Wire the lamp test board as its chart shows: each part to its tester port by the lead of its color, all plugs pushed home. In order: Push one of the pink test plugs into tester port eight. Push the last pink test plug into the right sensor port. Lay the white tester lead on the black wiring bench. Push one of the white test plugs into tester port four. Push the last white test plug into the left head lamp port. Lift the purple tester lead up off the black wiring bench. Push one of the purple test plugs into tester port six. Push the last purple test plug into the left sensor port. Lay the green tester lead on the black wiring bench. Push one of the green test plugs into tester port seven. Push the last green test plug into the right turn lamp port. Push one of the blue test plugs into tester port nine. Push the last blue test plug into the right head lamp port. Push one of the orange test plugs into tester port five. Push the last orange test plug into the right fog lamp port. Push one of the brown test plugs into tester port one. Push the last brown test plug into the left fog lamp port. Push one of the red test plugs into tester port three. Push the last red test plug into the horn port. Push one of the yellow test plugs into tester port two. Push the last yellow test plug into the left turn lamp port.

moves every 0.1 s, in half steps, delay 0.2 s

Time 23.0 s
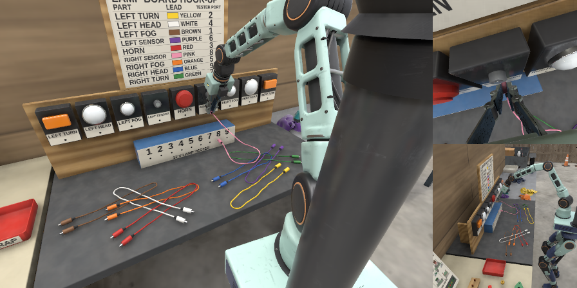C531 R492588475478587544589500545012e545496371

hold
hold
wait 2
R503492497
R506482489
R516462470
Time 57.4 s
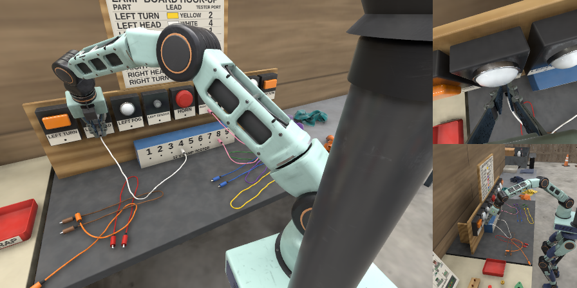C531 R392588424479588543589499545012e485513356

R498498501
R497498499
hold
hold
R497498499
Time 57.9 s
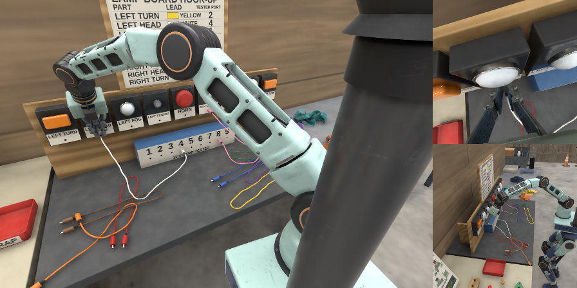C531 R392588424478587544589500545012e486512356

R499498496
hold
hold
R499498496500500500515
R499496496
hold
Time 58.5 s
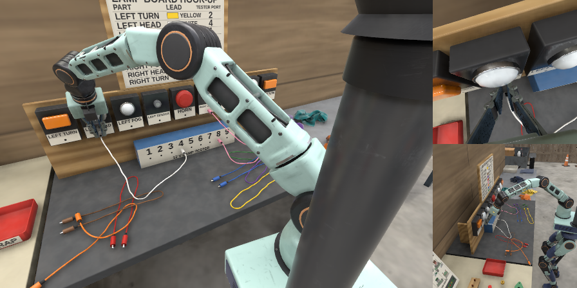C531 R392588424478587544589500545012e486512356

hold
hold
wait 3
R501494497
R504482490
R515460468
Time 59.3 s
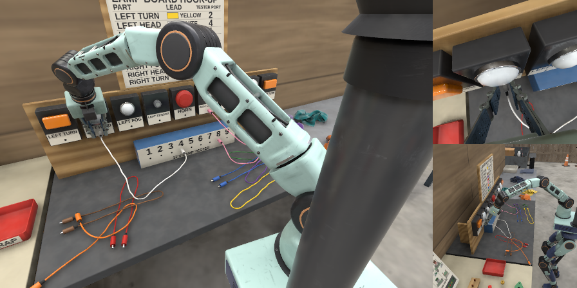C531 R392587424478587544589500545028e486512355

R527446442
R538452416498504501500
R549470401496508500500
R561490398494514496500
R574502404491518495500
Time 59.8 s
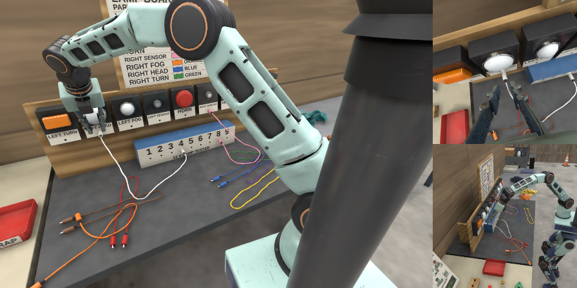C531 R398577412478587544590500544028e493501347

R590514428491520495500
R609522455490524496500
R618530488488524496500
R620538510488524496500
R620544521488524496500
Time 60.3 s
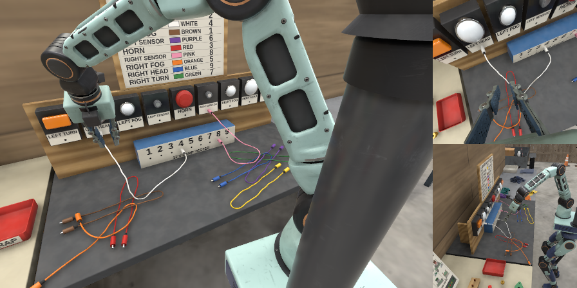C531 R420578390487590542596501529028e508487334

R619544524490524496500
R618540526490524496500
R619538528488524498500
R621540528488524498500
R621540528491524499500
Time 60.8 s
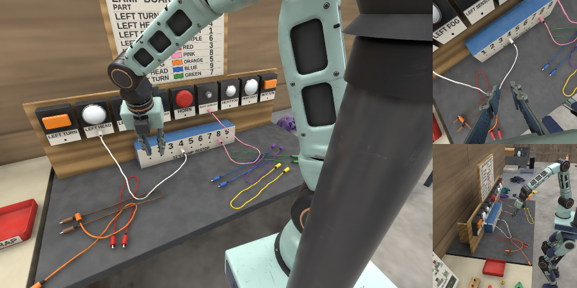C531 R452589395497594534600500508028e522482332

R616540527491522499500
R616538527489522500500
R616538527489522500500
R616538527491522499500
R618544526494520500500
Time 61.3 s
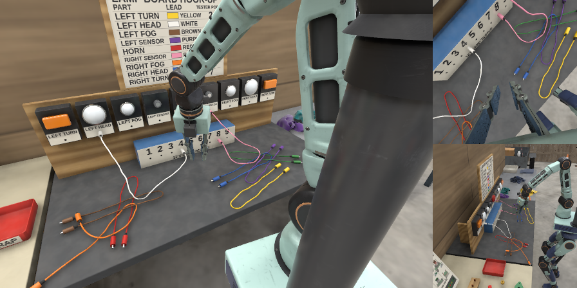C531 R485600403503597525599501486028e530480333

R614548526494516500500
R605552521496510500500
R588552515497506499500
R558538509
R530522505
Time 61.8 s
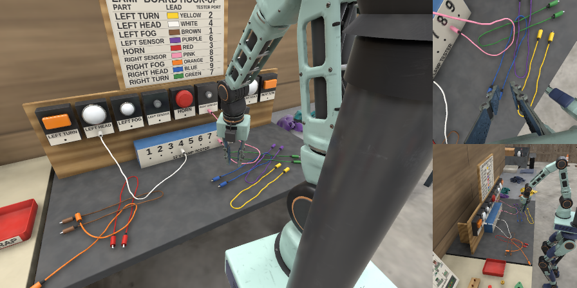C531 R515612410505598517595500470028e533482340

R512508504
R503502501
hold
hold
R502506506500502500484
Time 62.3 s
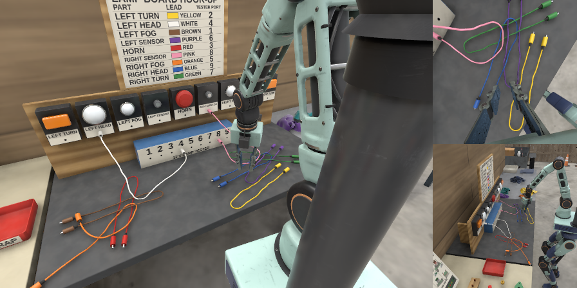C531 R524618412506598517595500469028e534483344

R506514510500504500500
R510528520500510500500
R511538523500514500500
R509544518500510500500
R506542510
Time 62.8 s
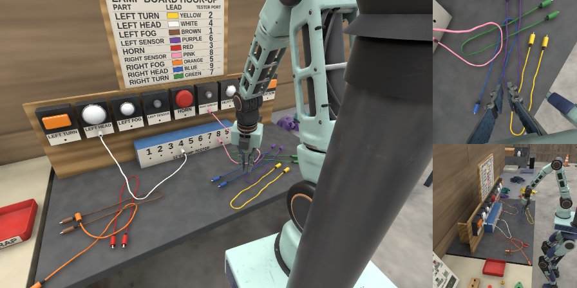C531 R525621414507598517594500465012e532484348

R504530505
R500516504
R498506501
hold
R500500500500502500500
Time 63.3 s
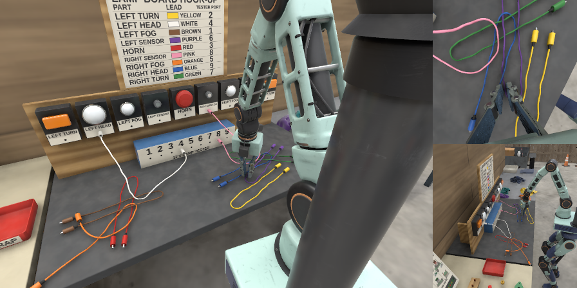C531 R526631417507598516592500461012e529489357

R500500500500502500488
hold
hold
hold
hold
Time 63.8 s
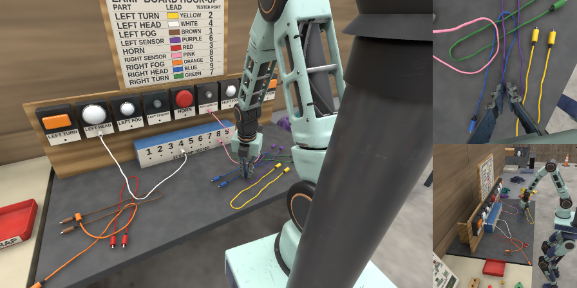C531 R526631417507598516592500460005e528489357

hold
R500490500
R500476500
R501446502501498502500
R503414503500496500500
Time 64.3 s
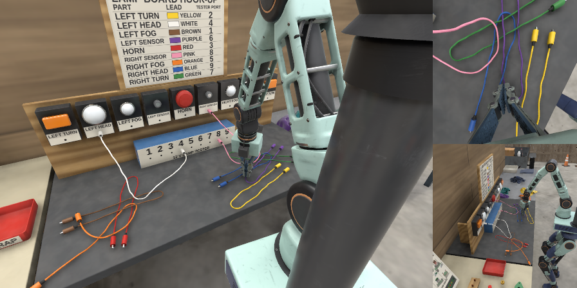C531 R526630417507598516592500460001e529489356

R510390509500490500500
R517376517500480500500
R525372525500472500500
R528376528497470499500
R527374530493468498500
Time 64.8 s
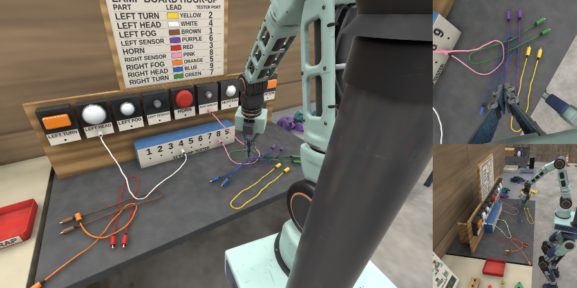C531 R529606419505598518595500468000e538481340

R522376528491468499500
R517378521491468499500
R513382516491470499500
R509390512492474501500
R505400507496476501500
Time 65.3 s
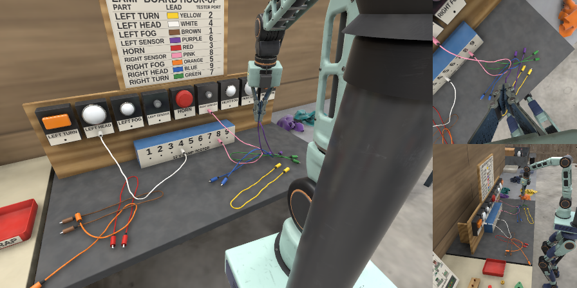C531 R535572426501599514600500498000e543479332

R505408502501480502500
R504414499505486502500
R501422497509492501500
R499424498509496501500
R497428497506498500500
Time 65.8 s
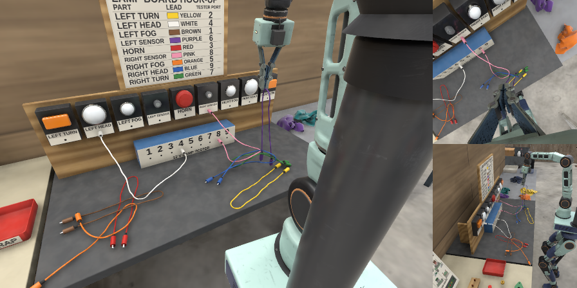C531 R537545427497599512598501518000e544479331

R497440499
R497460499502500499500
R500478500
hold
R501498502
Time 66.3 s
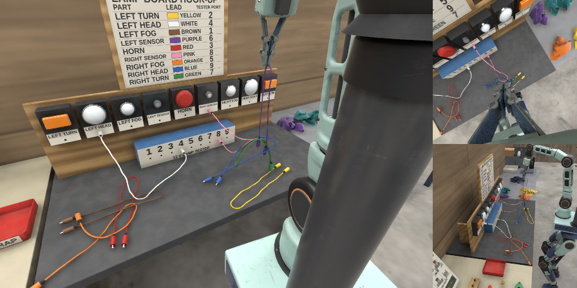C531 R536528426497598518598500520000e544479328

hold
hold
hold
hold
hold
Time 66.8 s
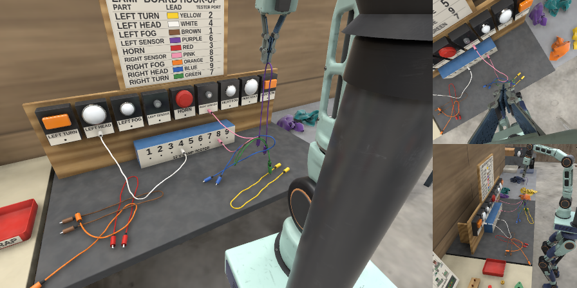C531 R537526427497598518598500520000e544479329

hold
hold
hold
hold
hold
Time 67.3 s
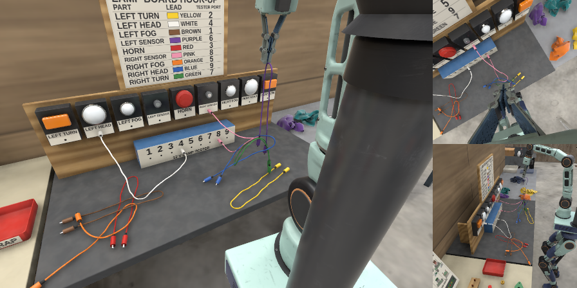C531 R537526427497598518598500520000e544479329

hold
hold
hold
hold
hold
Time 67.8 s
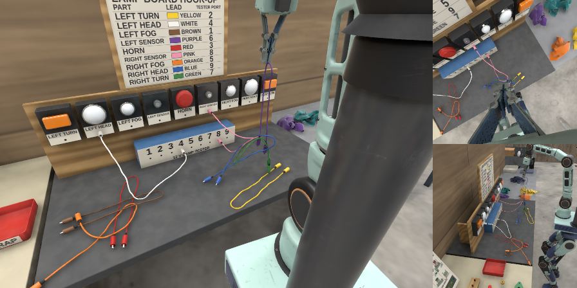C531 R537526427497598518598500520000e544479329

hold
hold
hold
hold
R503500486497500499500
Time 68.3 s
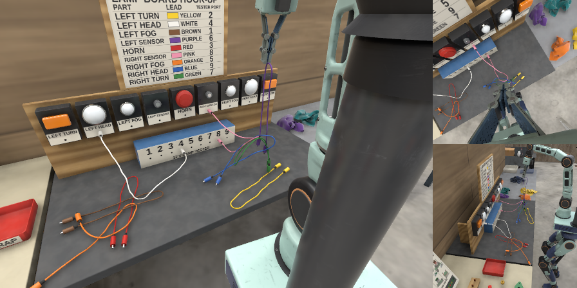C531 R537526427497598518598500520000e544479329

R508500471493500498500
R512498450484500493500
R516498438478500489500
R512498448484500491500
R508498467491500495500
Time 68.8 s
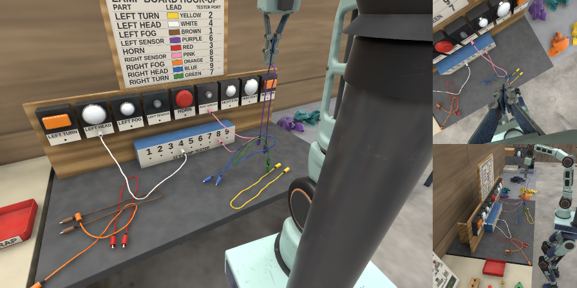C531 R538526420499599512598498520000e544478327

R503500486495500498500
hold
hold
hold
hold
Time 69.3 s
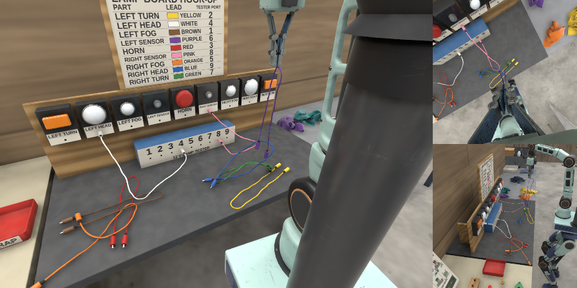C531 R540526413504600504598496520000e545478325

hold
hold
hold
hold
hold
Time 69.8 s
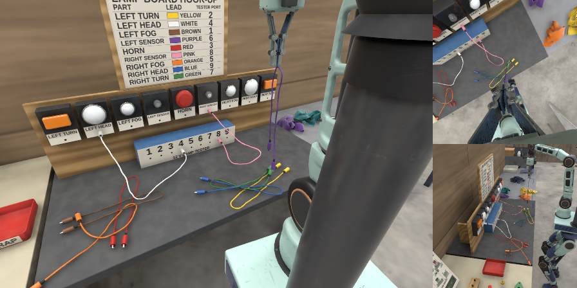C531 R540526413504600504598496520000e545478325

hold
hold
hold
hold
hold
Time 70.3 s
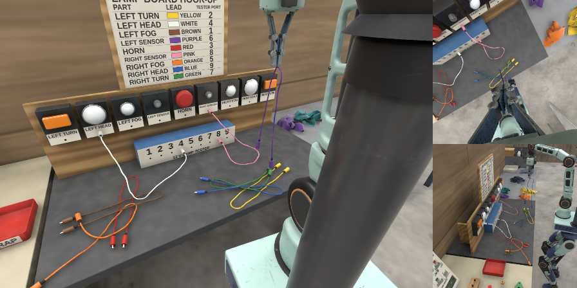C531 R540526413504600504598496520000e545478325

hold
hold
hold
hold
hold
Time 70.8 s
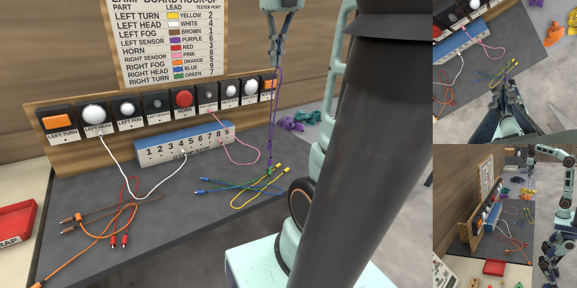C531 R540526413504600504598496520000e545478325

hold
hold
hold
hold
hold
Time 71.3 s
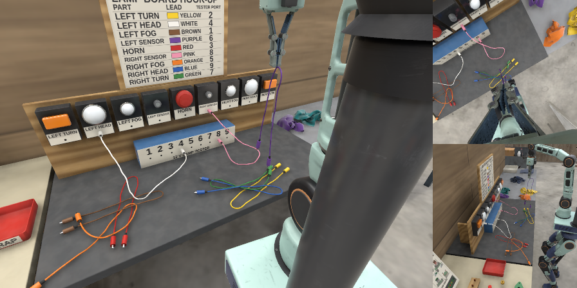C531 R540526413504600504598496520000e545478325

hold
hold
hold
hold
hold
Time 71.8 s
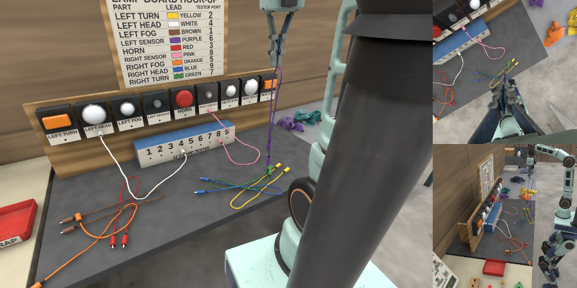C531 R540526413504600504598496520000e545478325

hold
hold
hold
hold
hold
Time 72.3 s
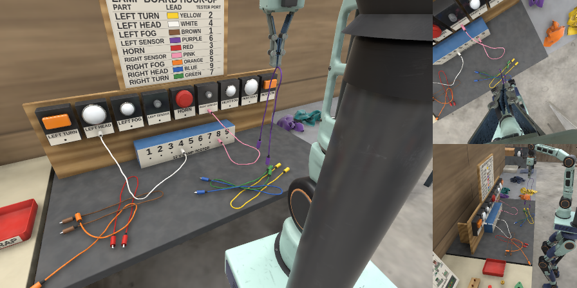C531 R540526413504600504598496520000e545478325

hold
hold
hold
hold
hold
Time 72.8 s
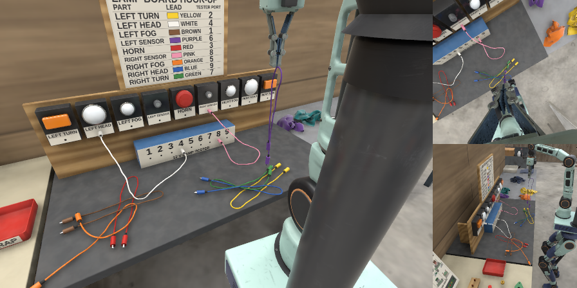C531 R540526413504600504598496520000e545478325

hold
hold
hold
hold
hold
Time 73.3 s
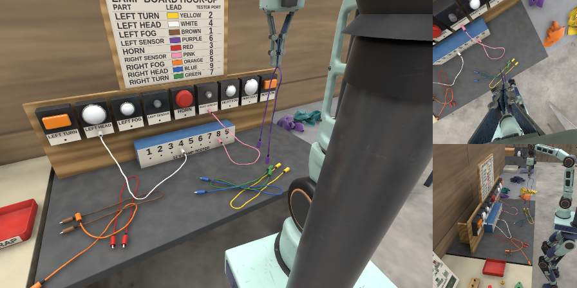C531 R540526413504600504598496520000e545478325

hold
hold
hold
hold
hold
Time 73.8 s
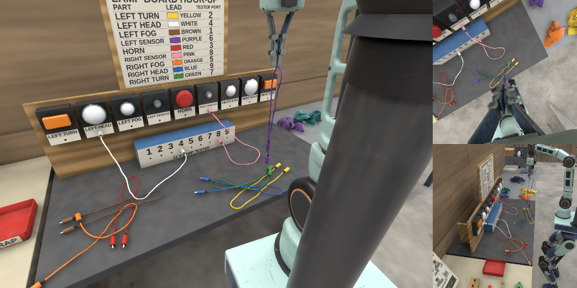C531 R540526413504600504598496520000e545478325

hold
hold
hold
hold
hold
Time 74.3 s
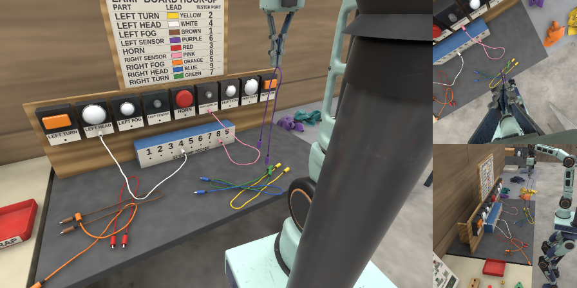C531 R540526413504600504598496520000e545478325

hold
hold
hold
hold
hold
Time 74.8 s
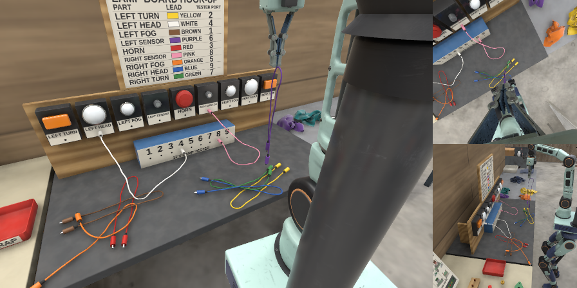C531 R540526413504600504598496520000e545478325

hold
hold
hold
hold
hold
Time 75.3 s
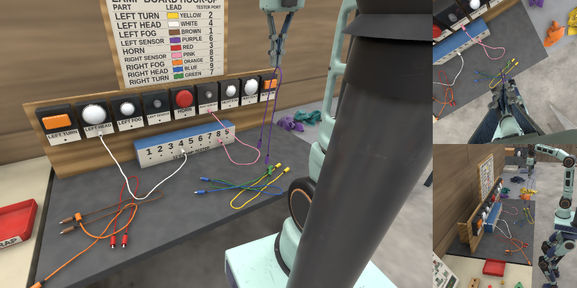C531 R540526413504600504598496520000e545478325

hold
hold
hold
hold
hold
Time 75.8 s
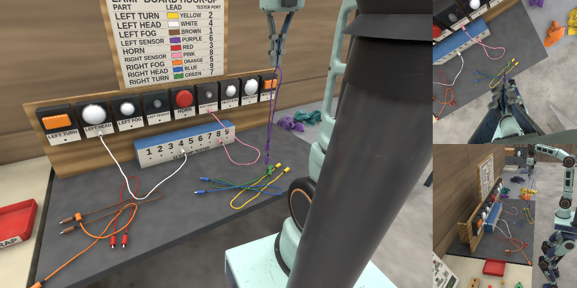C531 R540526413504600504598496520000e545478325

hold
hold
hold
hold
hold
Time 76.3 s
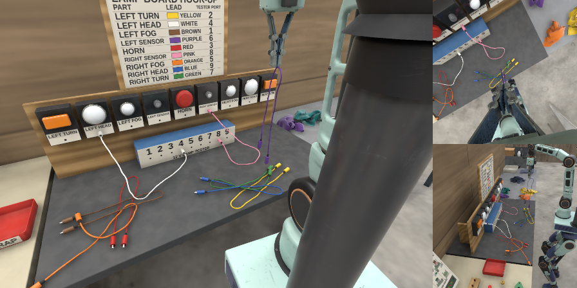C531 R540526413504600504598496520000e545478325

hold
hold
hold
hold
hold
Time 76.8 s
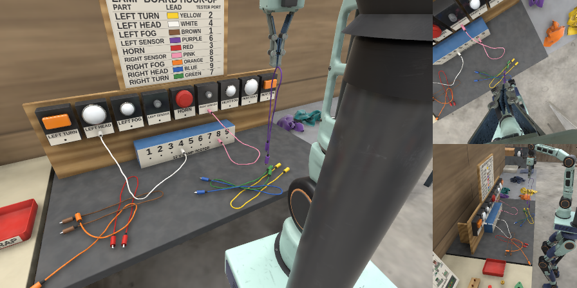C531 R540526413504600504598496520000e545478325

hold
hold
hold
hold
hold
